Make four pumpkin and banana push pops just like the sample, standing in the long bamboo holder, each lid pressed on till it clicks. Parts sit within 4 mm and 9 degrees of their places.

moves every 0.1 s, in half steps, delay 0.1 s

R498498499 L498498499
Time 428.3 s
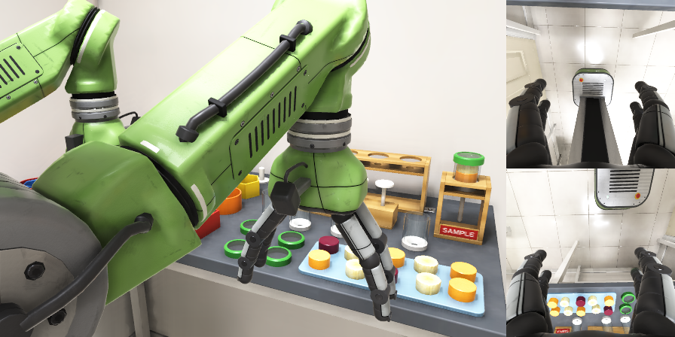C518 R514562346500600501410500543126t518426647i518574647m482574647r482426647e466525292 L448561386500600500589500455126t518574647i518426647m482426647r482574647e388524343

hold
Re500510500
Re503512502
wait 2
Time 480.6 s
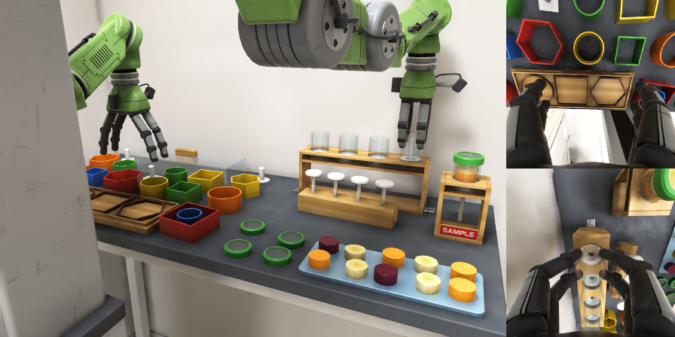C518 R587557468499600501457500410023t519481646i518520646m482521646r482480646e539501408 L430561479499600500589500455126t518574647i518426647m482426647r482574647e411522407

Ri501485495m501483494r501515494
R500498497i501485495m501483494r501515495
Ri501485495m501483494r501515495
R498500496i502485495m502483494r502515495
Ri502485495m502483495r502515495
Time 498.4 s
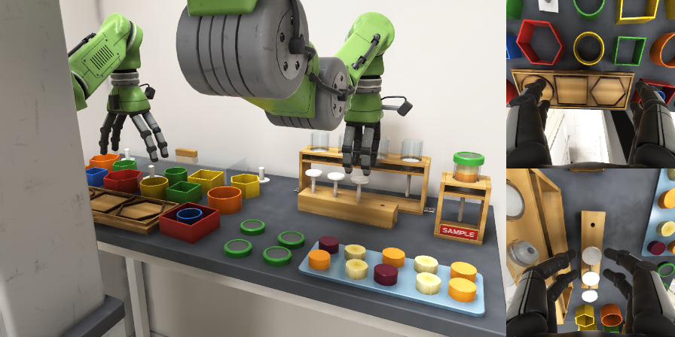C518 R556566455499600500457500410039t518473647i518527647m482527647r482473647e517519391 L430561479499600500589500455126t518574647i518426647m482426647r482574647e411522407

hold
hold
hold
R498504499
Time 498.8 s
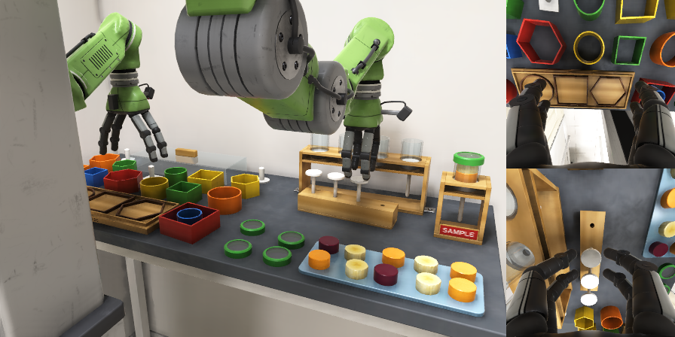C518 R555568455499600501457500410039t518473647i518527647m482527647r482473647e517520390 L430561479500600500589500455126t518574647i518426647m482426647r482574647e411522407

R498510499
R497514498
R498518496
R500522497
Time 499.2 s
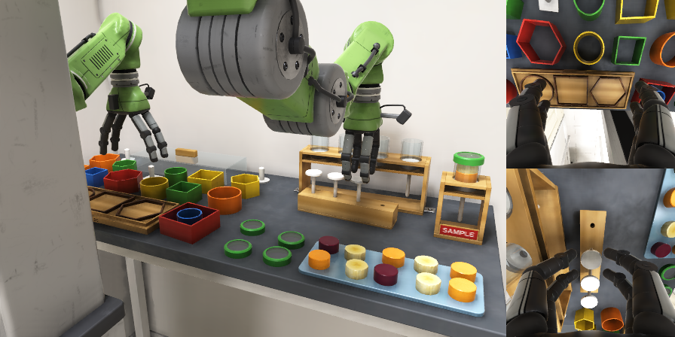C518 R555570455499600501457500410039t518473647i518527647m482527647r482473647e517521390 L430561479499600500589500455126t518574647i518426647m482426647r482574647e411522407

R501522498
R498516499
R500510497
hold
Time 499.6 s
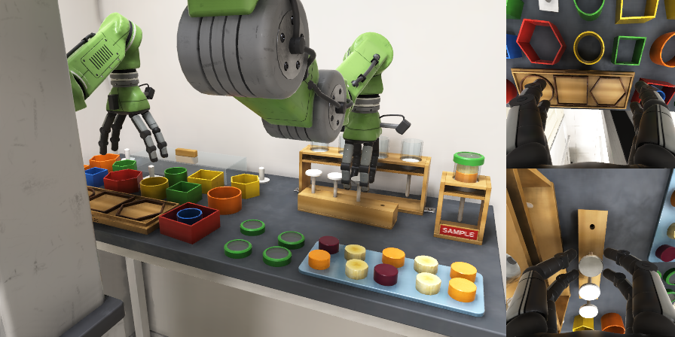C518 R555575455499600500457500410039t518473647i518527647m482527647r482473647e517523390 L430561479499600500589500455126t518574647i518426647m482426647r482574647e411522407

hold
R498498499
Rt500506500i500494500m500494500r500505500
Rt500511500i500489500m500488500r500511500
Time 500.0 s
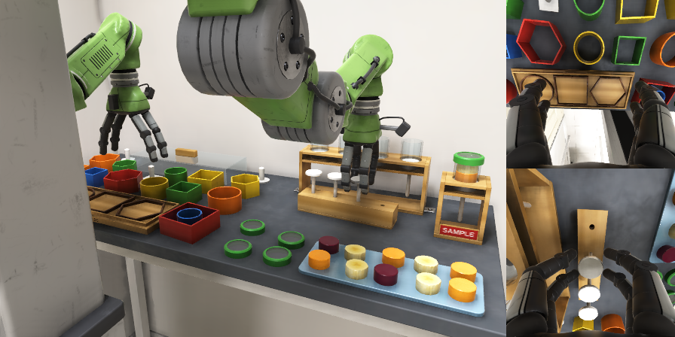C518 R555576455499600501457500410039t518473647i518527647m482527647r482473647e517523389 L430561479499600500589500455126t518574647i518426647m482426647r482574647e411522407

Rt500512500i500488500m500488500r500512500
Rt500503499i500495499m500495499r500505499
Rt500506498i500490497m500490497r500510497
Rt501500500i500499500m500499500r500501500
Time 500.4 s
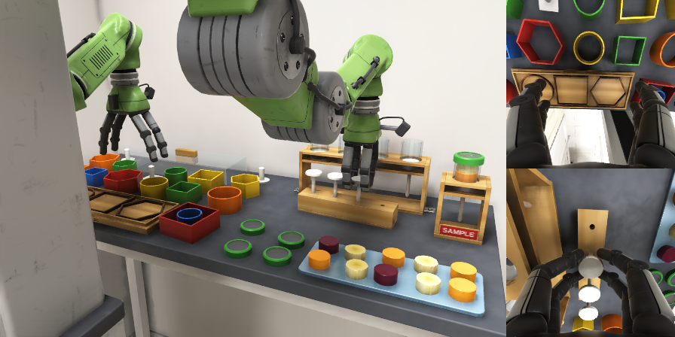C518 R555575455499600501457500410018t518483646i518517646m482516646r482483646e517523389 L430561479499600500589500455126t518574647i518426647m482426647r482574647e411522407

Rt500504500i500495499m500495499r500504499
Rt500505499i500493498m500493498r500506498
Rt500509497i500489496m500488495r500511496
Rm500490496
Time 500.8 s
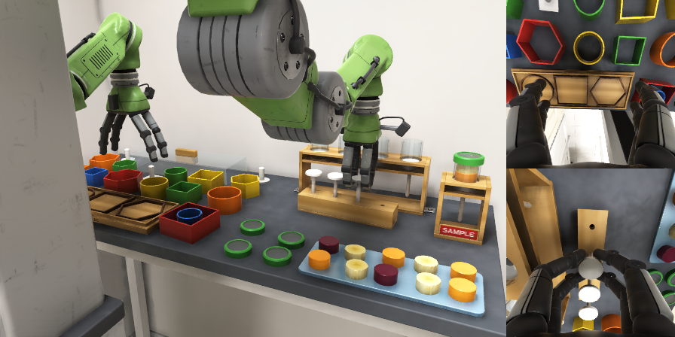C518 R555575455499600501457500410006t519488645i518510644m482510645r482489644e517523389 L430561479499600500589500455126t518574647i518426647m482426647r482574647e411522407

Rt500503499i500496499m500497499r500504499
Rt500499501i500501501m500501501r500500501
Rt500498502i500503502m500503502r500498502
Rt500497502i500504502m500504502r500497502
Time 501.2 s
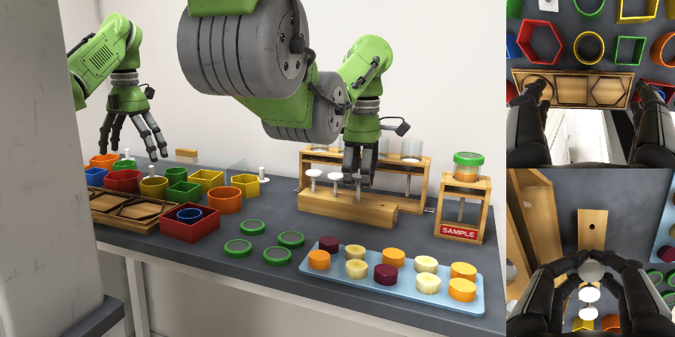C518 R555575455499600501457500410000t519491645i518506644m482507644r482492644e517523389 L430561479499600500589500455126t518574647i518426647m482426647r482574647e411522407

Ri500505502m500504501r500497501
R500494497t500497500i500504501m500504501r500497501
R500486497i500503501r500497501
R498478499i500502501
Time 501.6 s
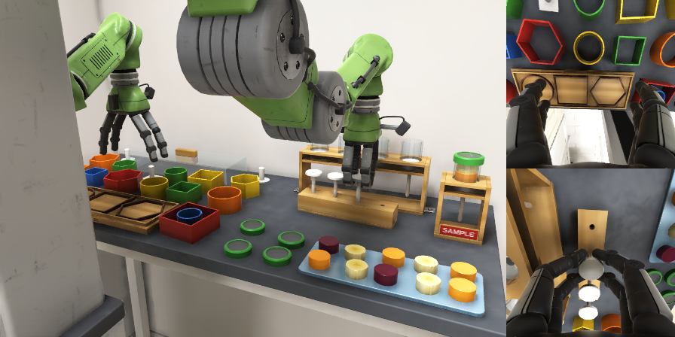C518 R555575455499600501457500410007t519488646i518511646m482511646r482489645e517523389 L430561479499600500589500455126t518574647i518426647m482426647r482574647e411522407

R498470499
R500464497i500502500m500501500r500499500
R500462497
R500452497r500499500
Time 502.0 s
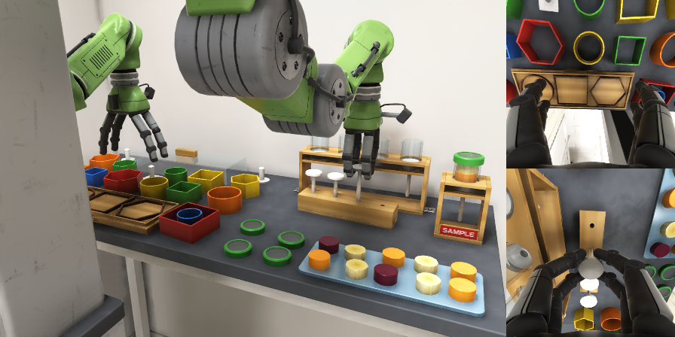C518 R555568455499600501457500410010t519487646i518513646m482512646r482488646e517521390 L430561479499600500589500455126t518574647i518426647m482426647r482574647e411522407

R500436497
R498420499i500499500m500499500r500501500
R500410500t500501500i500498499m500498499r500502499
R502406504i500497499r500503499
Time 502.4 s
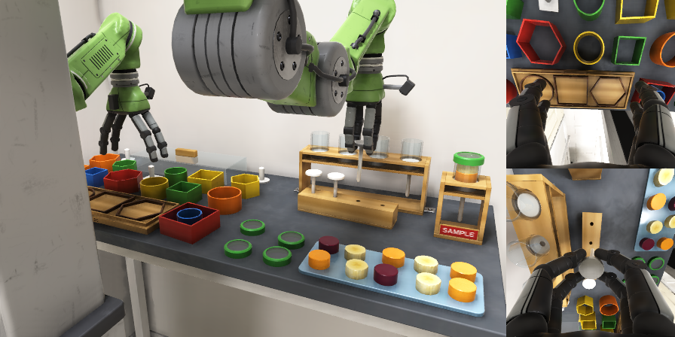C518 R555553455499600501457501410010t519487646i518513646m482513646r482487646e518514391 L430561479499600500589500455126t518574647i518426647m482426647r482574647e411522407

R508404509
R520414523i500499500r500501500
R535438546i500501501m500501501r500499501
R547462563t500499501r500498501
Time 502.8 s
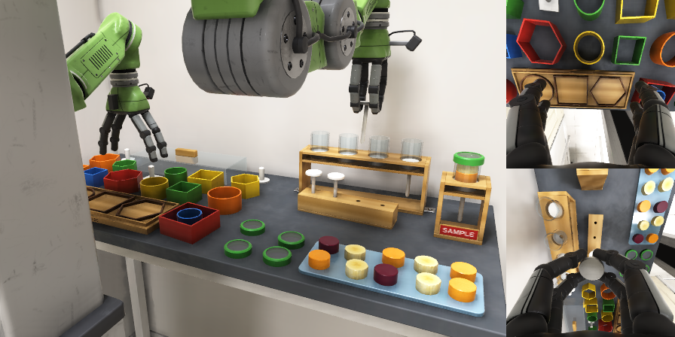C518 R559534459499600501457500410008t519488646i518511645m482511645r482489645e521500396 L430561479500600500589500455126t518574647i518426647m482426647r482574647e411522407

R552482569
R547506563i500501500m500501500
R535528546t500499500i500502500m500502500r500497500
R520542523m500502501
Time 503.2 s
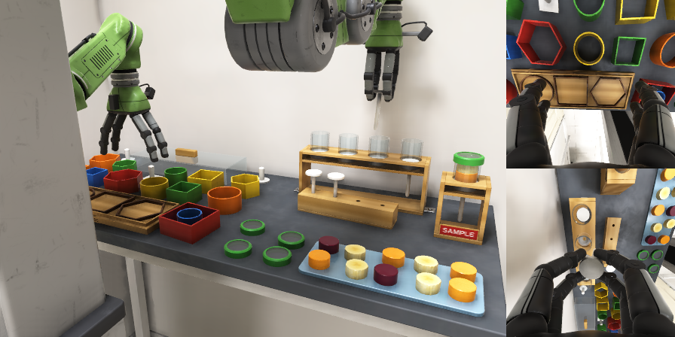C518 R569533474498600499457498410010t519487647i518512646m482513646r482488646e530492410 L430561479499600500589500455126t518574647i518426647m482426647r482574647e411522407

R505544507
R497542498
R497542495
R500536497
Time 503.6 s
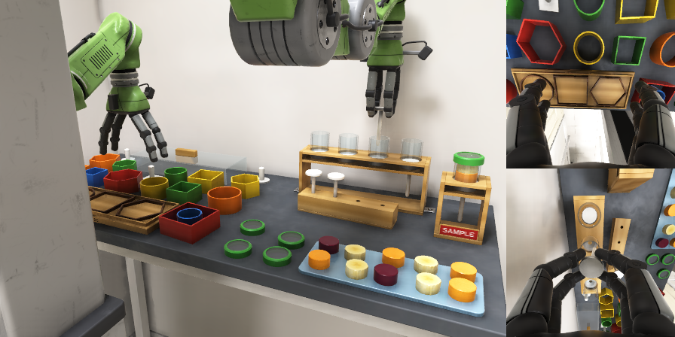C518 R571542476499600500457500410012t519486646i518514646m482515647r482485646e532497413 L430561479500600500589500455126t518574647i518426647m482426647r482574647e411522407

R500528500
R500518500
hold
hold
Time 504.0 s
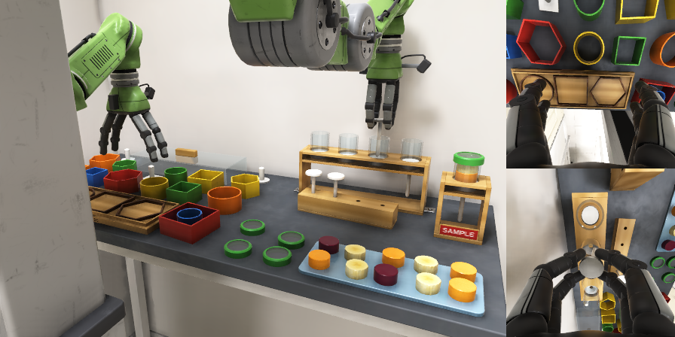C518 R571548476499600500457500410012t519486646i518514646m482515647r482485646e531501412 L430561479499600500589500455126t518574647i518426647m482426647r482574647e411522407

hold
hold
hold
R500502500
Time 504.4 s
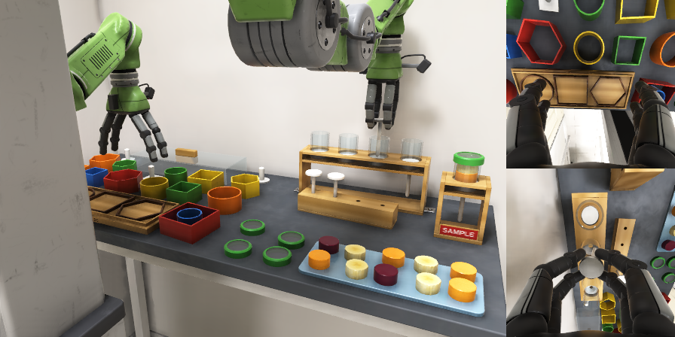C518 R571547476499600501457500410012t519486646i518514646m482515647r482485646e531502412 L430561479500600500589500455126t518574647i518426647m482426647r482574647e411522407

R502504501
R503504502
R502506504
R500508503
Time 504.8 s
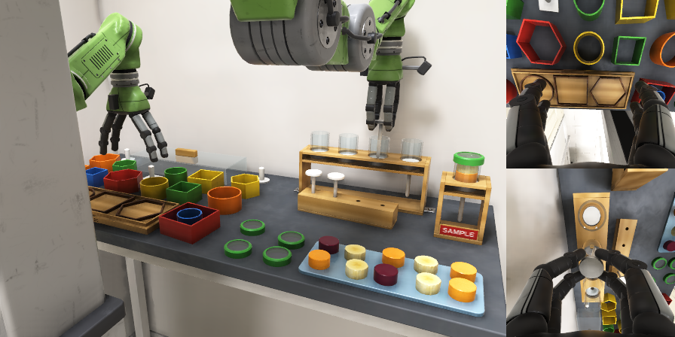C518 R572549477499600500457500410012t519486646i518514646m482515647r482485646e532502412 L430561479499600500589500455126t518574647i518426647m482426647r482574647e411522407

R502508501
R501508498
R500510497
R497510495
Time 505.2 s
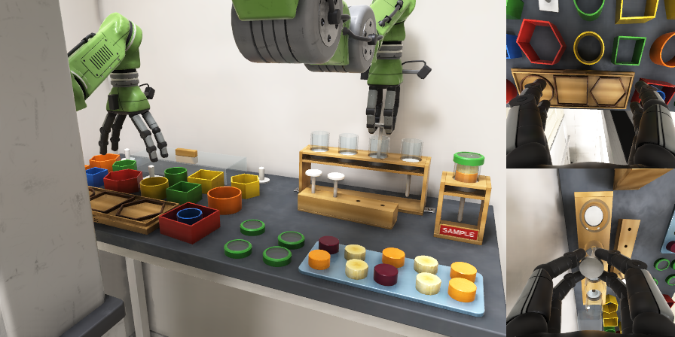C518 R572551477499600500457500410012t519486646i518514646m482515647r482485646e532502413 L430561479499600500589500455126t518574647i518426647m482426647r482574647e411522407

R495506491
R495502491
R496502492
hold
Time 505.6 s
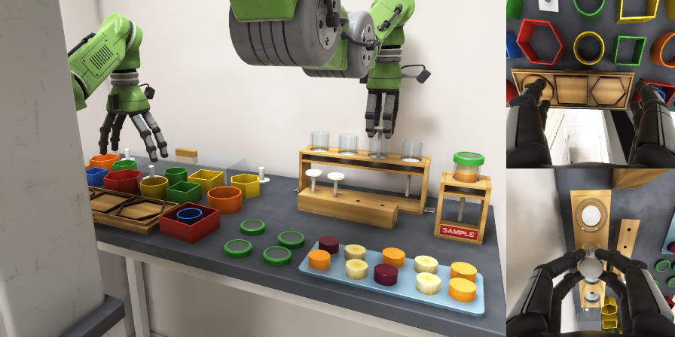C518 R571553476499600501457500410012t519486646i518514646m482515647r482485646e532504412 L430561479499600500589500455126t518574647i518426647m482426647r482574647e411522407

hold
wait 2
R497500498t500498500i500502500m500502499r500498500
hold
Rt500497500i500503500m500503500r500498500
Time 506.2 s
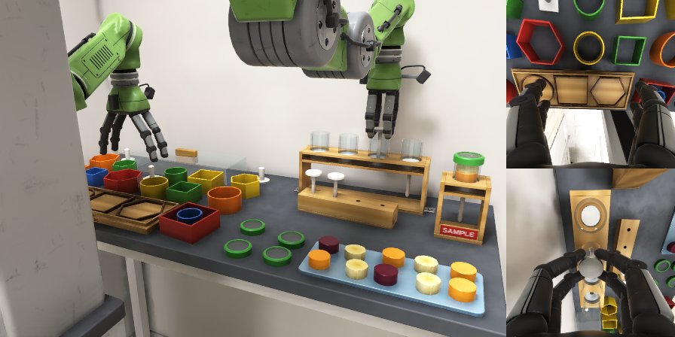C518 R571553476499600501457500410013t519486646i518514646m482515647r482485646e531504412 L430561479499600500589500455126t518574647i518426647m482426647r482574647e411522407

Rt500497500i500503500m500503500r500498500
Rt500497500i500504500m500503500r500497500
R500498497t500497500m500503500r500497500
hold
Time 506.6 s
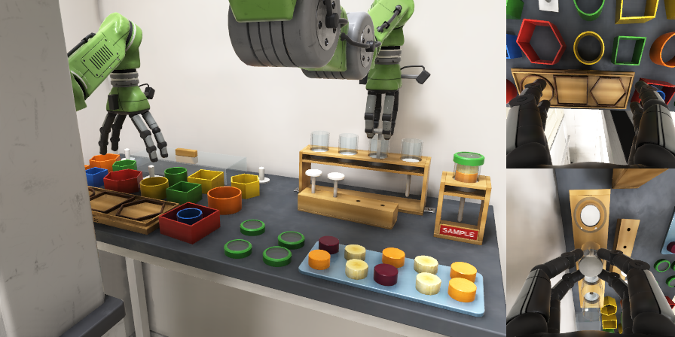C518 R571553476499600501457500410020t519482646i518518646m482518646r482482646e531504411 L430561479499600500589500455126t518574647i518426647m482426647r482574647e411522407

hold
Rt500497500i500503500m500503500r500497500
Rt500496500i500504500m500504500r500496500
hold
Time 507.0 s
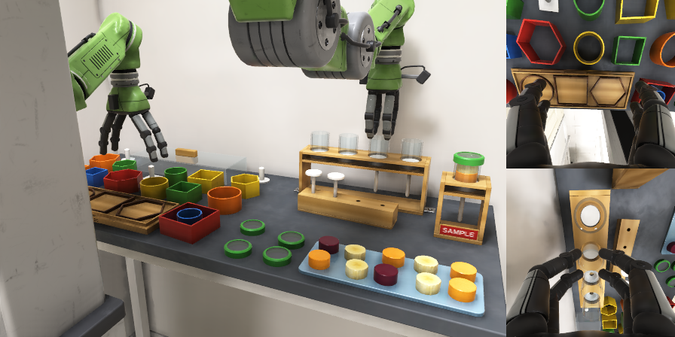C518 R571553476499600501457500410025t519480646i518520646m482520646r482480646e531504411 L430561479499600500589500455126t518574647i518426647m482426647r482574647e411522407

hold
Rt500497500i500503500m500503500r500497500
Rt500497500i500504500m500504500r500496500
hold
hold
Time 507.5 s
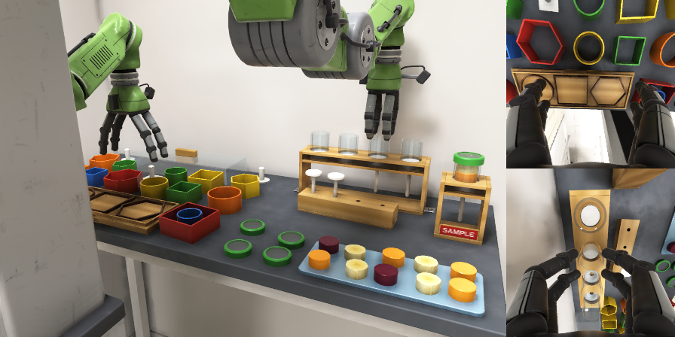C518 R571553476499600501457500410035t519474647i518525646m482525646r482475646e531504411 L430561479499600500589500455126t518574647i518426647m482426647r482574647e411522407

hold
hold
R498492496
R498484496
R488474493
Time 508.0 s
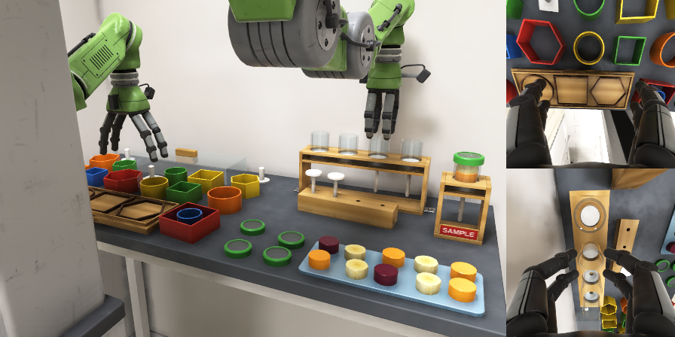C518 R571552476499600501457500410038t519473647i518527646m482527646r482473646e531504411 L430561479499600500589500455126t518574647i518426647m482426647r482574647e411522407

R476472486
R456482475
R439496467
R428502462
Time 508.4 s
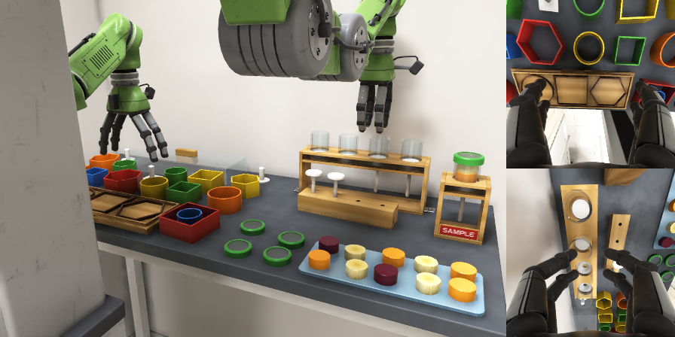C518 R564548472499600501457501410038t519473647i518527646m482527646r482473646e528505408 L430561479499600500589500455126t518574647i518426647m482426647r482574647e411522407

R425506459
R425522459e456520455 Le500502503
R434540464
R456558478
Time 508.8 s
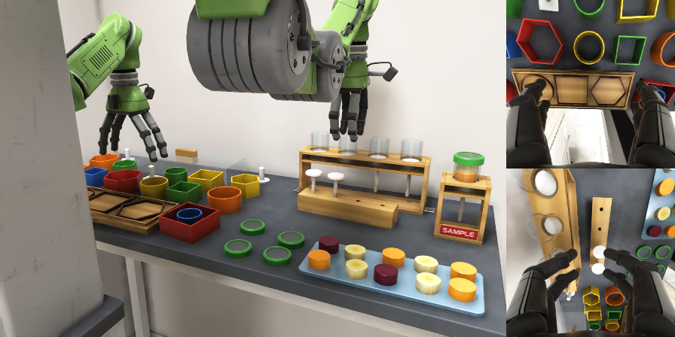C518 R548551464499600501457501410038t519473647i518527646m482527646r482473646e518511398 L430561479499600500589500455126t518574647i518426647m482426647r482574647e411522407

R479568491
R494560498
R498546499
R500530497
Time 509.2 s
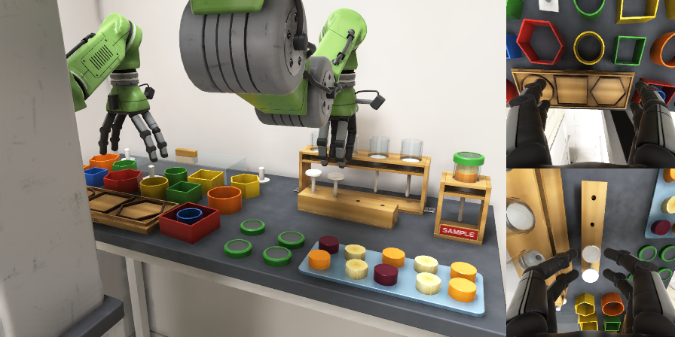C518 R544565462499600500457500410038t519473647i518527646m482527646r482473646e514519394 L430561479499600500589500455126t518574647i518426647m482426647r482574647e411522407

R500518497
hold
hold
R500500497
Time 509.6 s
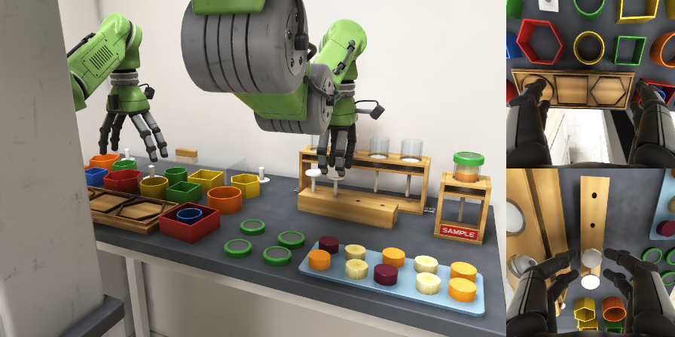C518 R544568462499600501457500410038t519473647i518527646m482527646r482473646e514521393 L430561479500600500589500455126t518574647i518426647m482426647r482574647e411522407

hold
hold
hold
R498502499
R500508497
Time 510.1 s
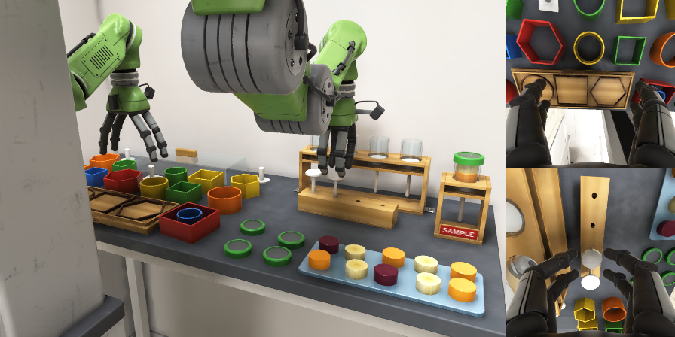C518 R544568462499600501457500410038t519473647i518527646m482527646r482473646e514521393 L430561479499600500589500455126t518574647i518426647m482426647r482574647e411522407

R500514497
R500522497500502500500
R500526497
R500524497
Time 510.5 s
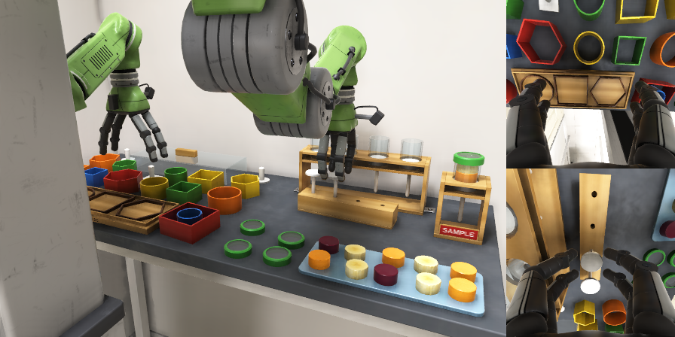C518 R544572462499600500457500410038t519473647i518527646m482527646r482473646e514523393 L430561479500600500589500455126t518574647i518426647m482426647r482574647e411522407

R498518496
R500510497
R500506497
hold
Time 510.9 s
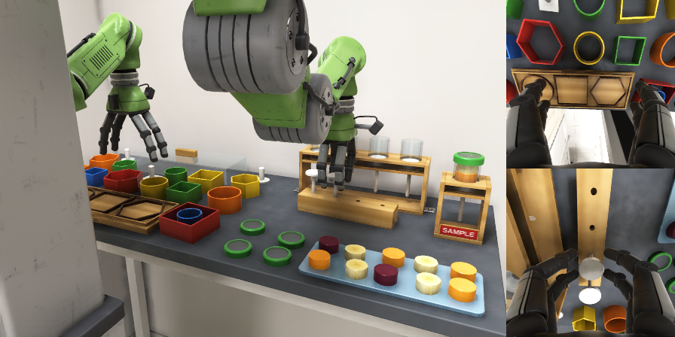C518 R544576462499600500457500410038t519473647i518527646m482527646r482473646e513524392 L430561479499600500589500455126t518574647i518426647m482426647r482574647e411522407

hold
Rt500503500i500498500m500497500r500502500
Rt500508500i500492500m500492500r500508500
Rt500512500i500489500m500488500r500511500
Rt500504500i500492500m500493500r500508500
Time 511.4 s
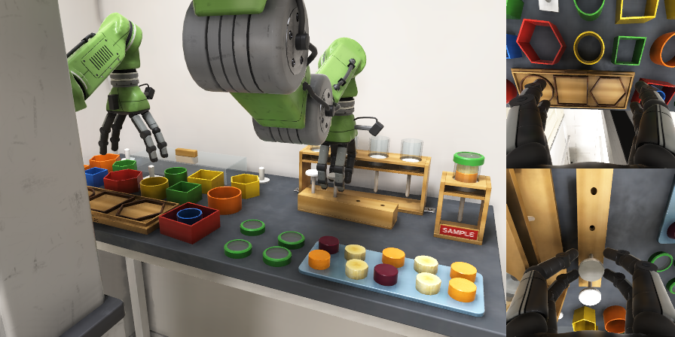C518 R544577462499600500457500410033t519476647i518525646m482525646r482475646e513524392 L430561479499600500589500455126t518574647i518426647m482426647r482574647e411522407

Rt500504499i500495499m500494499r500506499
Rt500502500i500499500m500498500r500501500
Rt500501500i500499500m500498500r500501500
Rt500504499i500494498m500494498r500506498
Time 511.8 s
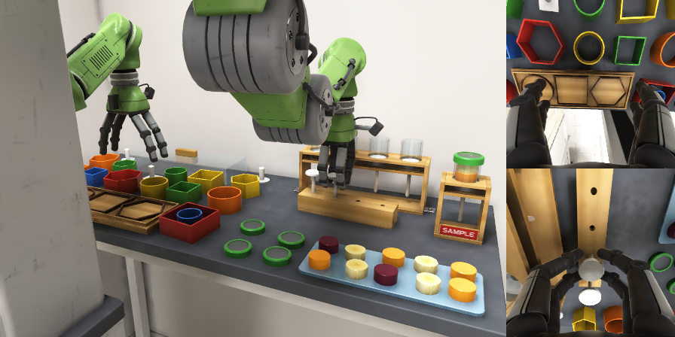C518 R544577462499600500457500410018t519484646i518517646m482516646r482483646e513524392 L430561479499600500589500455126t518574647i518426647m482426647r482574647e411522407

Rt500501500i500499500m500499500r500501500
Ri500499500m500498500r500501500
Rt500504499i500495499m500495499r500505499
Rt499500500i500501500m500500501r500499500
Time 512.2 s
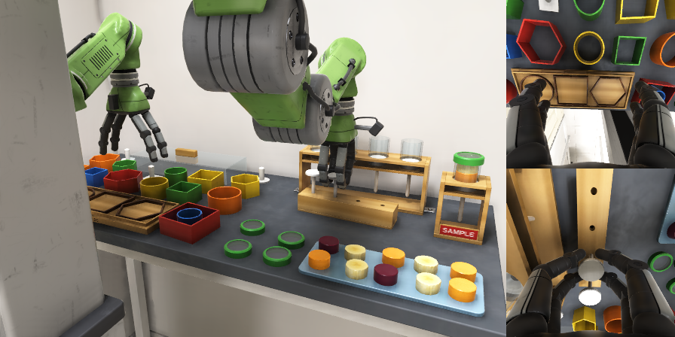C518 R544577462499600500457500410014t519485646i518515646m482514646r482485646e513524392 L430561479499600500589500455126t518574647i518426647m482426647r482574647e411522407

Rt500503499i500496499m500496499r500504499
Rt500498501i500502501m500503501r500498501
hold
hold
R500490497i500501501
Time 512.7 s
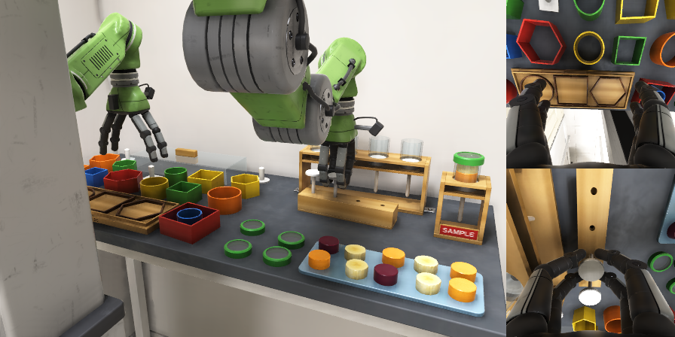C518 R544577462499600500457500410012t519486646i518514646m482513646r482486646e513524392 L430561479499600500589500455126t518574647i518426647m482426647r482574647e411522407

R500480497r500499501
R498472499
R498466499m500501500
R498460499
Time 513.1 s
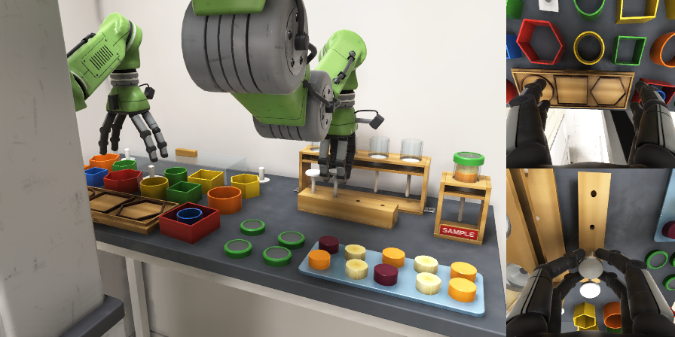C518 R544572462499600501457500410013t519486646i518515647m482514646r482485647e514523392 L430561479499600500589500455126t518574647i518426647m482426647r482574647e411522407

R500456497
R498446499
R500432500
R500416500
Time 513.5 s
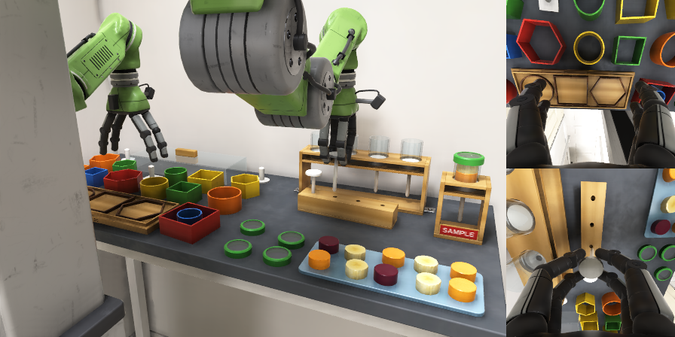C518 R544561462499600501457500410013t519486646i518515647m482515646r482485647e514519393 L430561479499600500589500455126t518574647i518426647m482426647r482574647e411522407

R502406501
R505404507
R509406515
R519422538
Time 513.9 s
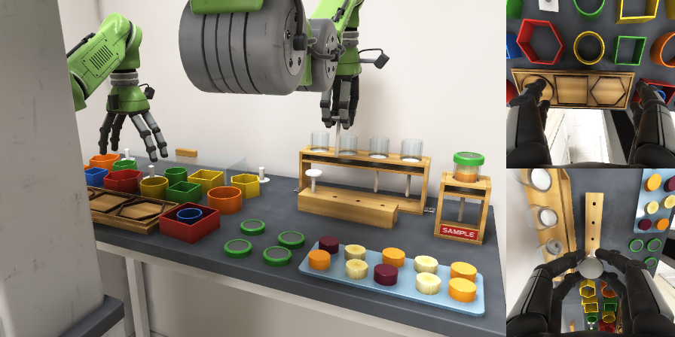C518 R545541463499600501457500410013t519486646i518515647m482515646r482485647e515507396 L430561479499600500589500455126t518574647i518426647m482426647r482574647e411522407

R529442561
R538468575
R539492576
R530518559
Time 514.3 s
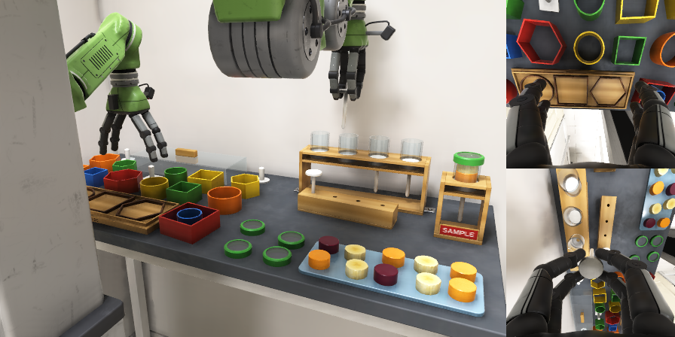C518 R552531477498600499457499410013t519486646i518515647m482515646r482485647e521494409 L430561479499600500589500455126t518574647i518426647m482426647r482574647e411522407

R520538536
R507544513
R500544497
R498542493
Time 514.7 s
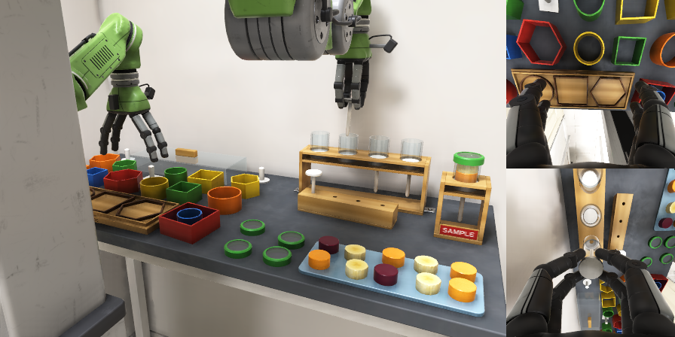C518 R556539484499600499457499410013t519486646i518515647m482515646r482485647e525496418 L430561479499600500589500455126t518574647i518426647m482426647r482574647e411522407

R498540496
R498532496
R500522497
R500510497
